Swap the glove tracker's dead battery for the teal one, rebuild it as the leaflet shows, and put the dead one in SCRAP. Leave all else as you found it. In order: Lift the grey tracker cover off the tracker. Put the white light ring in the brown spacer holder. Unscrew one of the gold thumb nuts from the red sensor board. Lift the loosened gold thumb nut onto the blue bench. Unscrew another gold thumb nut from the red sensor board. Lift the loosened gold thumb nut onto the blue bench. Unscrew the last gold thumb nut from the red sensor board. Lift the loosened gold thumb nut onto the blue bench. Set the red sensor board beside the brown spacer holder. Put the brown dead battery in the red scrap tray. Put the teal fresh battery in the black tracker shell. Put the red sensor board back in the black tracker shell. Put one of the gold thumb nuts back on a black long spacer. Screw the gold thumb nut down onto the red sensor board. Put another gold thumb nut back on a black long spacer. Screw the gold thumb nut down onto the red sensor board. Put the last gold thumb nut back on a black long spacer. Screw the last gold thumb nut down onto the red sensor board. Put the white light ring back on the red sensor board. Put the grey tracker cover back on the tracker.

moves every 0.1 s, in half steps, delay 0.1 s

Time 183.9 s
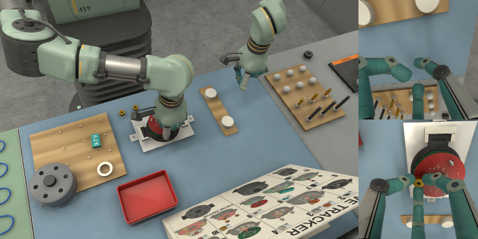C559 R506665341500600500492500600013t500486646i513508646m487507646e436593345 L565660384500600500431500572010t500500647i516490608m484490609e581604453

R498496502500352500500
R498496502500354500500
R498496502500354500500
R498496500500354500500
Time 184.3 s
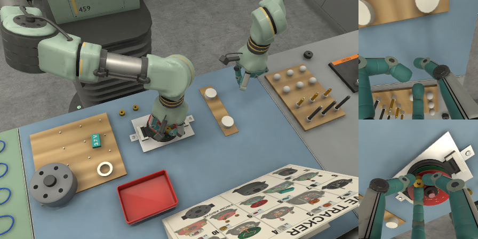C559 R506665341500600500418500557013t500486646i513508646m488508645e437592345 L565660384500600500431500572010t500500647i516490608m484490609e581604453

R496496500498352498500
R496496500500352498500
R496496500500354500500
R498496500500354500500
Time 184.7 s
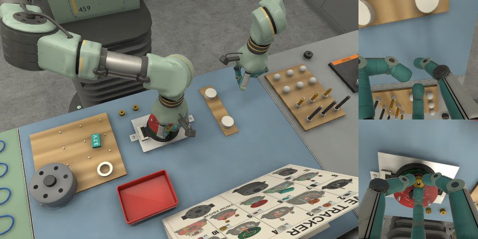C559 R506665341500600500402500482013t500486645i512508645m487508645e437591346 L565660384500600500431500572010t500500647i516490608m484490609e581604453

R498496502500354500500t500507497i494492495
R498496502500352500500
R496496502500352500500
R496496500500354500500
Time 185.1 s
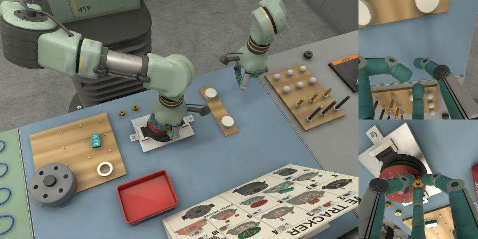C559 R506665341500600500451500413013t500485646i512507645m487507645e437590346 L565660384500600500431500572010t500500647i516490608m484490609e581604453

R498496500500354500500
R498496500500354500500i493494496
R498496500500362498500
R496496502500402498500
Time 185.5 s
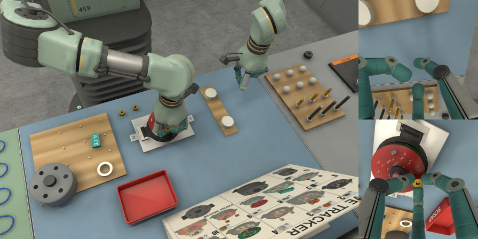C559 R506665341500600500546500411013t500485646i513506645m488507645e437589346 L565660384500600500431500572010t500500647i516490608m484490609e581604453

hold
R498498502500484500500
hold
Ri492495496m507495496
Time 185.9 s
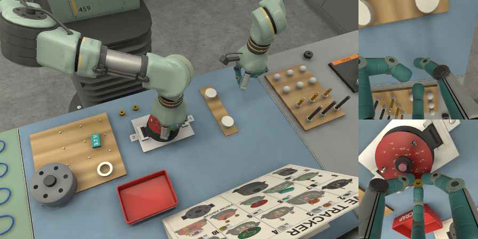C559 R506665341500600500572500431013t500485646i513506645m488507645e437589346 L565660384500600500431500572010t500500647i516490608m484490609e581604453

R498496502t500506497i494496497m506496497
R498492502t500502499i498499499m502499499
R498486502500506500500t500499500i501500500m500501500
R498482502498526500500t500498500i502501500m498501500
R498478500498552500500t500498500i502501500m498501500
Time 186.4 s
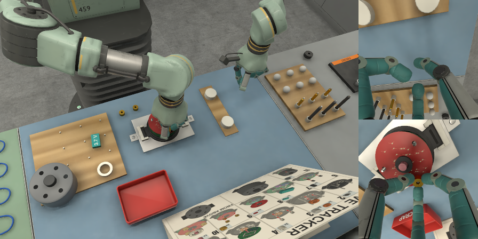C559 R506664341500600500572500430015t500484646i514507646m487508645e437589346 L565660384500600500431500572010t500500647i516490608m484490609e581604453

R496482502500588500500m499501500
R496488502500618500500t500498500i502502500m498501500
R496494502500638498500t500498500i502502501m498501501
R498496500500644498500
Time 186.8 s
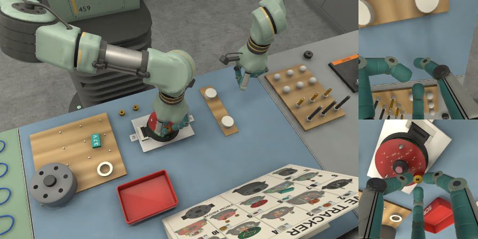C559 R506661341500600500524500403020t500482646i516508646m485509645e437587347 L565660384500600500431500572010t500500647i516490608m484490609e581604453

R498496502500646498500m498501501
R498496502500646500500
R496498502500646500500
R496498502500646500500
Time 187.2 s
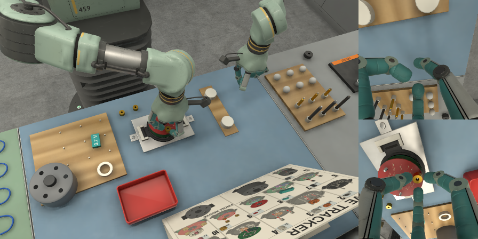C559 R506661340500600500449500414023t500480646i517509646m483510646e437587347 L565660384500600500431500572010t500500647i516490608m484490609e581604453

R496498502500646498500e501516494
R498498502500646498500
R498498502500646498500
R498498502500646500500
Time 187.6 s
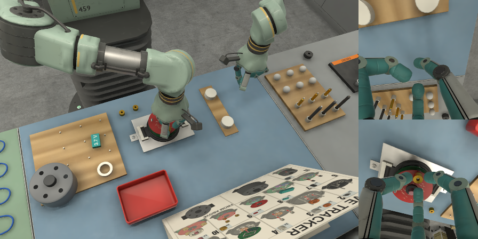C559 R506661340500600500400500495023t500480646i517509647m483510646e436589346 L565660384500600500431500572010t500500647i516490608m484490609e581604453

R498496502500646500500
R498498502500646500500
R498498502500646500500
R496498502500646500500
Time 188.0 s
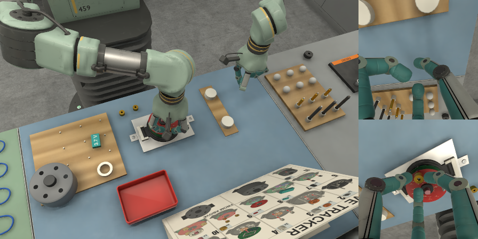C559 R506661340500600500433500574023t500480646i517509647m483510646e436590346 L565660384500600500431500572010t500500647i516490608m484490609e581604453

R496496502500646500500
R496496502500646498500
R498498502500646498500
R498500502500646500500
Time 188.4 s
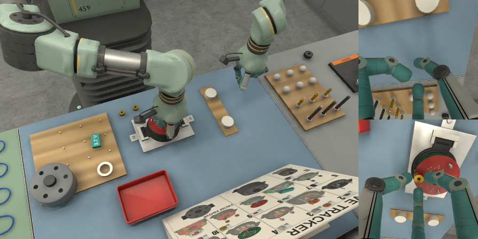C559 R506661340500600500503500600023t500480646i517509647m483510646e436591345 L565660384500600500431500572010t500500647i516490608m484490609e581604453

R498506502500646500500
R496512502500648500500
R496516502500646498500
R496514502500638498500
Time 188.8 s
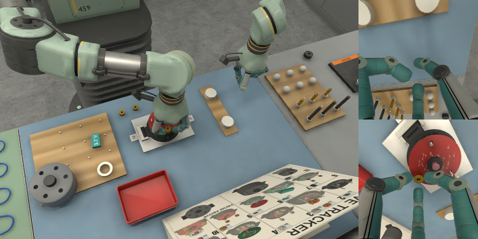C559 R506663341500600500586500552023t500480646i517509647m483510646e436594344 L565660384500600500431500572010t500500647i516490608m484490609e581604453

R498508502500598500500
hold
R498500502500516500500
hold
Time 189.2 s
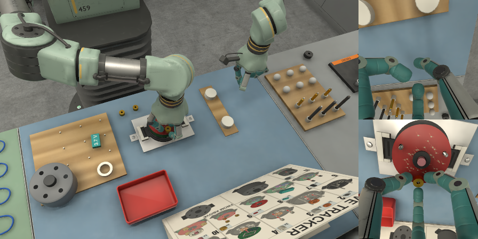C559 R506665341500600500600500501023t500480646i517509647m483510646e436596344 L565660384500600500431500572010t500500647i516490608m484490609e581604453

hold
R496496502500496500500t500503500i496498500m503498500
R498496502500490500500t500504500m504498500
R498496502500474500500t500504500i496498500m504498500
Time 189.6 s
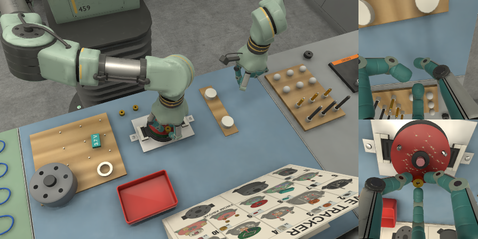C559 R506665341500600500600500501020t500482646i516509647m484509647e436596344 L565660384500600500431500572010t500500647i516490608m484490609e581604453

R498498502500454500500i497499499m503498499
R498498502500420500500t500505498i493496497m506496497
R498498502500390500500t500507497i491494495m508495496
R496496502500370500500m508496496
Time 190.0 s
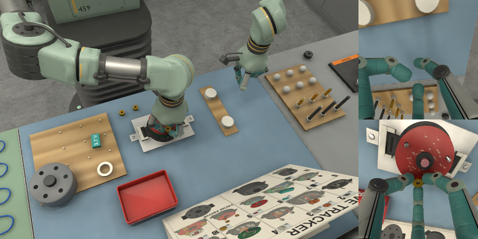C559 R506665341500600500594500534014t500484646i513508646m487507646e436595344 L565660384500600500431500572010t500500647i516490608m484490609e581604453

R496496502500364500500t500507496i491493494m509496495
R496496502500362500500
R496496502500362500500
R498496502500362498500i492493495m508497496
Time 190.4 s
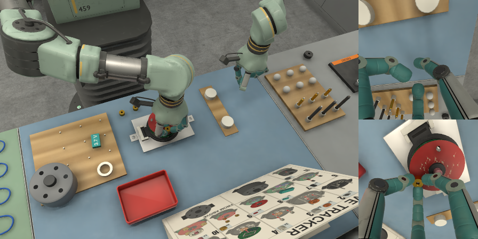C559 R506665341500600500540500592013t500485646i512508646m488506645e436593345 L565660384500600500431500572010t500500647i516490608m484490609e581604453

R496496502500362500500
R496496500500360500500
R496496500498360500500
R498496500500362498500
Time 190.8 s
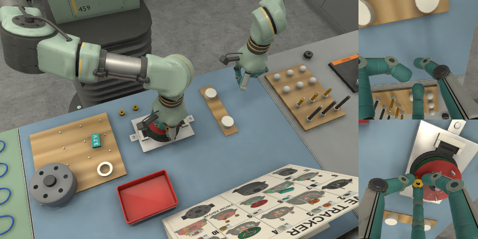C559 R506665341500600500469500595013t500485645i512508646m488507645e437592345 L565660384500600500431500572010t500500647i516490608m484490609e581604453

R496496500500362500500
R498496500500362500500
R498496500498360500500
R498496500500362498500i492492495m509497496
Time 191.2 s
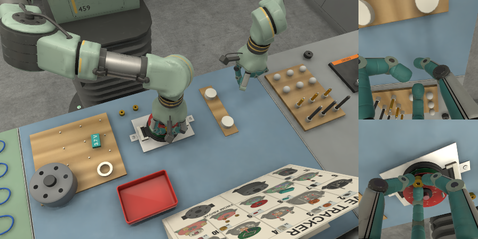C559 R506665341500600500409500540013t500485645i512508646m488507645e437591345 L565660384500600500431500572010t500500647i516490608m484490609e581604453

R498496500500362500500
R498496500500362500500
R498496500500360500500
R498496500500362500500
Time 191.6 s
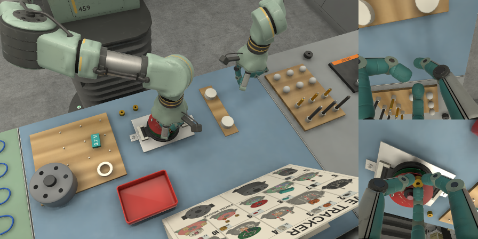C559 R506665341500600500413500450013t500485645i512508646m488507646e437590346 L565660384500600500431500572010t500500647i516490608m484490609e581604453

R498496500500362500500
R498496500500362498500
R498498500500368498500
R498498500500408500500
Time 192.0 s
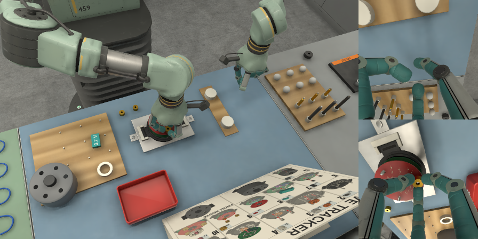C559 R506665340500600500469500405013t500485645i512507646m488507646e437589346 L565660384500600500431500572010t500500647i516490608m484490609e581604453

R498496502500452500500
hold
Rt500505498i494493496m507498497
Rt500504499i495494497m505499498
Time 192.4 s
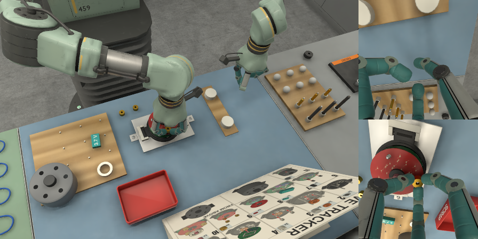C559 R506665340500600500510500400013t500484645i512507646m488507645e437589346 L565660384500600500431500572010t500500647i516490608m484490609e581604453

Ri496496498m504499498
R498492502500502500500t500502499i498499499m502500499
R498488502500508500500t500500499i500501500m499500500
R498482502500526500500t500498500i502501500m498501500
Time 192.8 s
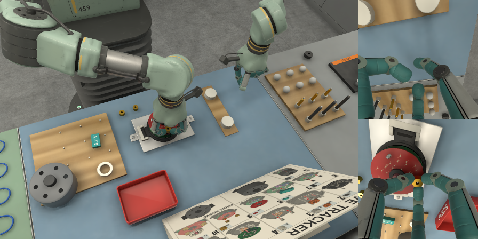C559 R506664340500600500509500400014t500484646i513507646m488507646e437589346 L565660384500600500431500572010t500500647i516490608m484490609e581604453

R498478502498552500500
R496482504500586500500
R496488504500614500500t500499500i502502500m498502500
R496494502500632498500t500499500i502502500m497502500
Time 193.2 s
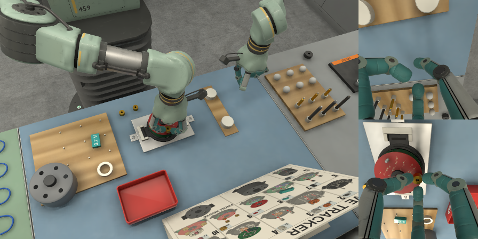C559 R506661341500600500474500403018t500482646i515508646m486508646e437587347 L565660384500600500431500572010t500500647i516490608m484490609e582604453

R498496502500638500500t500498500
R498498502500640500500m498501501
R498498502500640500500
R496498502500640500500
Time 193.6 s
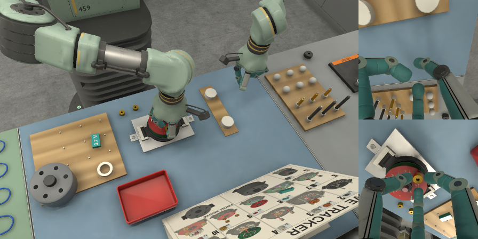C559 R506661341500600500411500454023t500480646i516510646m483510646e437587347 L565660384500600500431500572010t500500647i516490608m484490609e581604453

R496498502500640498500i501500500
R496498502500640500500e500512498
R498498502500640500500
R498496502500640500500
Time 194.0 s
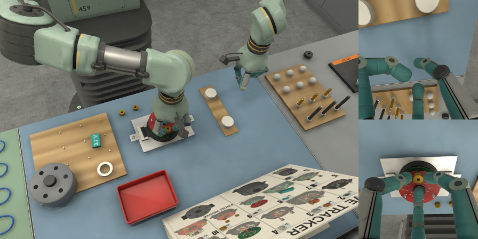C559 R506661341500600500407500536024t500480646i517510646m483510647e436588346 L565660384500600500431500572010t500500647i516490608m484490609e581604453

R498496502500642500500
R498496502500642500500
R496498502500640500500
R496498502500640500500
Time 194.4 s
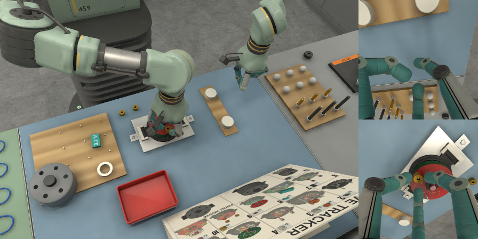C559 R506661341500600500466500594024t500480646i517510646m483510647e436589346 L565660384500600500431500572010t500500647i516490608m484490609e581604453

R496498502500640500500
R498498502500640500500
R498500502500640500500
R498506502500640500500e502524496
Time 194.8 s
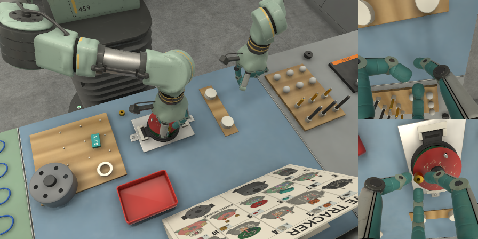C559 R506661341500600500538500593024t500480646i517510646m483510647e436590345 L565660384500600500431500572010t500500647i516490608m484490609e581604453

R498512502500640500500
R496516500500640500500
R496514500500634500500
R496508502500594498500
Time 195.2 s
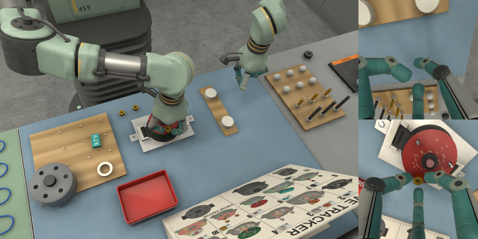C559 R506664341500600500597500523024t500480646i517510646m483510647e436595344 L565660384500600500431500572010t500500647i516490608m484490609e581604453

R498502502500548498500
hold
hold
hold
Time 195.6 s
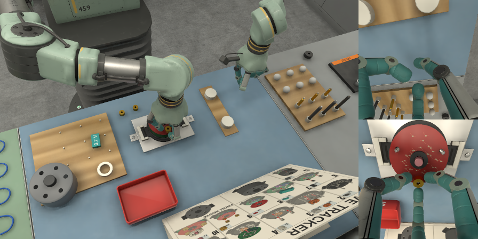C559 R506665340500600500600500492024t500480646i517510646m483510647e436595344 L565660384500600500431500572010t500500647i516490608m484490609e581604453

R498498502500496500500t500503500i497499500m504498500
R498498502498490500500t500504500i496498500m504497500
R496498502498474500500m504497500
R496496502500454500500t500501500i499499500m502499499
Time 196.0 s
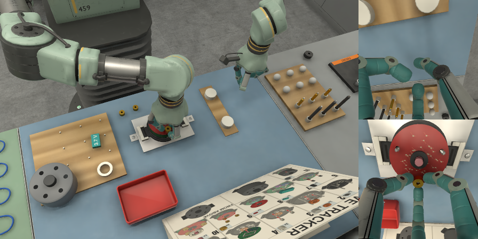C559 R506665341500600500600500496018t500483646i515509646m486508647e436595344 L565660384500600500431500572010t500500647i516490608m484490609e581604453

R496496502500418500500t500504499i495497498m506497497
R498496502500386500500t500507497i491495495m510494495
R498498502500364500500t500508496i489494494m511494494
R498498502500356500500i491493495m510495495
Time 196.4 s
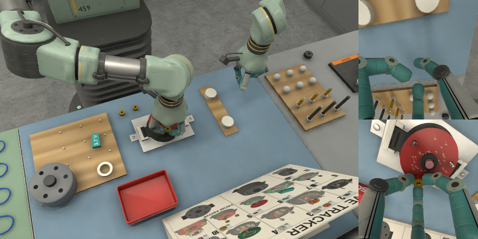C559 R506665341500600500584500555013t500485646i512508646m488506646e436594344 L565660384500600500431500572010t500500647i516490608m484490609e581604453

R498496502500354500500t500506497m510496495
R498496502498352500500
R496496502498352500500
R498496502498352500500m510497495
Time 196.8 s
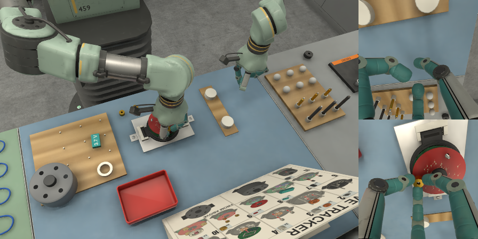C559 R506665341500600500510500599013t500485645i513508646m488506646e436592345 L565660384500600500431500572010t500500647i516490608m484490609e581604453

R498496502500354500500
R498496502500354500500
R496496500500354500500
R498496500500354500500
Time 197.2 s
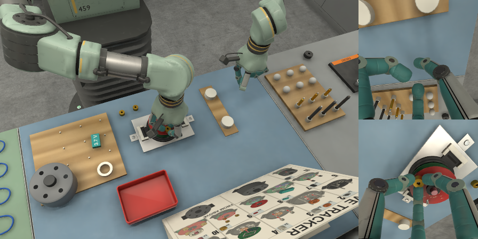C559 R506665341500600500430500571013t500485645i513508646m488507645e437591345 L565660384500600500431500572010t500500647i516490608m484490609e581604453

R498496500500354500500
R498496500500352500500i492492495
R496496500498352498500
R498496500500352498500
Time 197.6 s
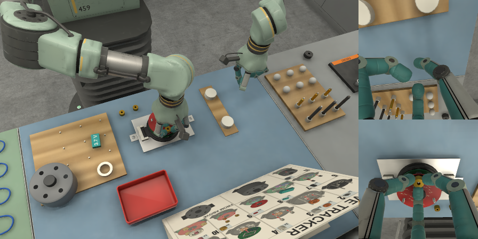C559 R506665341500600500400500490013t500485645i513508646m489507646e437590346 L565660384500600500431500572010t500500647i516490608m484490609e581604453

R496496500500354500500
R498496500500354500500
R498496500500354500500
R498496500500354500500
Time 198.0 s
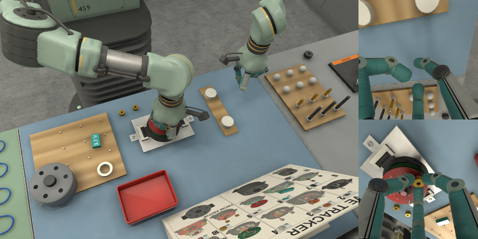C559 R506664341500600500444500417013t500485645i513507646m489507645e437589346 L565660384500600500431500572010t500500647i516490608m484490609e581604453

R498496500500354500500
R498496500500354498500
R498496502500352498500
R498494502500360500500
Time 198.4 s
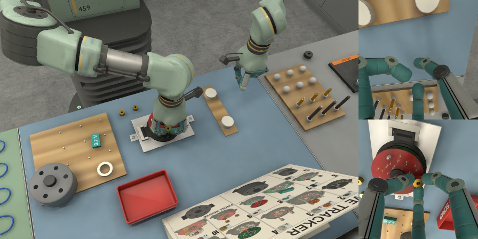C559 R506664340500600500529500404013t500485645i513507646m489507645e437588346 L565660384500600500431500572010t500500647i516490608m484490609e581604453

R498492502500402500500m508495496
R498492502500450500500
R498492502
hold
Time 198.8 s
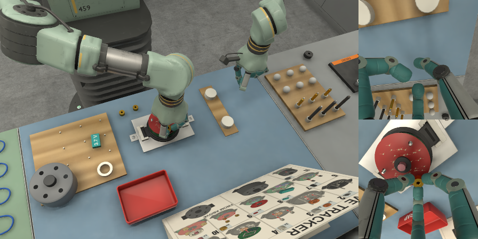C559 R506664340500600500566500425013t500485646i513507646m489506645e437588347 L565660384500600500431500572010t500500647i516490608m484490609e581604453

hold
hold
hold
R496490504500504500500
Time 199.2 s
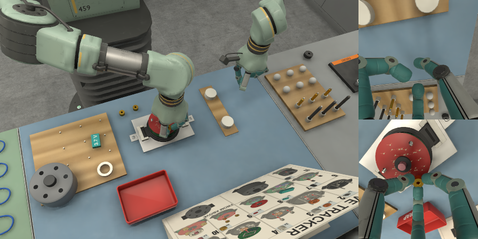C559 R506663341500600500566500425013t500485646i513507646m489506645e437588347 L565660384500600500431500572010t500500647i516490608m484490609e582604453

R493482509500512500500
R483482528500540500500
R470486551500570500500
R461492568500596500500
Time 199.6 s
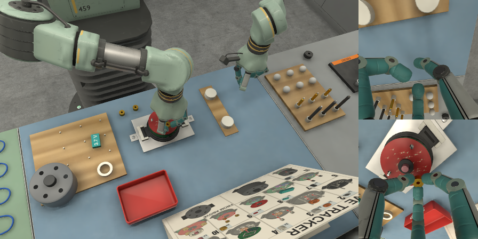C559 R504661344500600500550500413013t500485646i513507646m489506645e435585346 L565660384500600500431500572010t500500647i516490608m484490609e581604453

R456494576500608500500
R455496580500614500500
R455498582500616500500
R455500580500618500500
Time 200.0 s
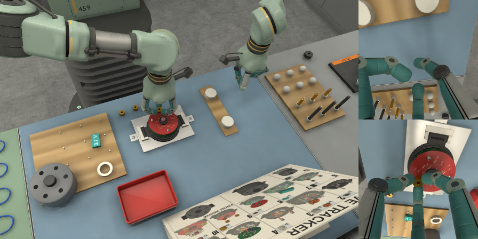C559 R497661358500600499486499401013t500485646i513507646m489506645e430582345 L565660384500600500431500572010t500500647i516490608m484490609e581604453

R457506580500618500500e487518489
R460522572500620500500e492548481
R468548557502622498500e498572478
R478564536502616498500e502576480
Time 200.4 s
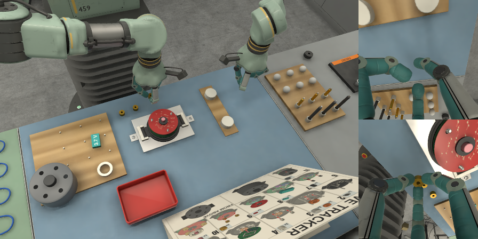C559 R490664370500600499424500434013t500485646i513507646m489506645e428587342 L565660384500600500431500572010t500500647i516490608m484490609e581604453

R488568519502596500500
R495556510500568500500
R498538504500536500500
R498522502
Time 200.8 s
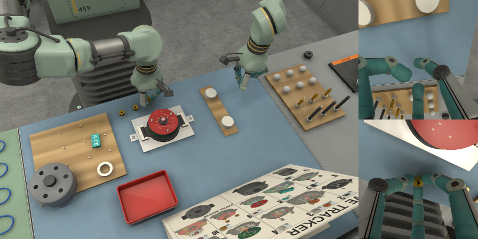C559 R489674373500600500403500474013t500485646i513507646m489506645e429596341 L565660384500600500431500572010t500500647i516490608m484490609e581604452

R498508502500504500500
R496502502
hold
hold
hold
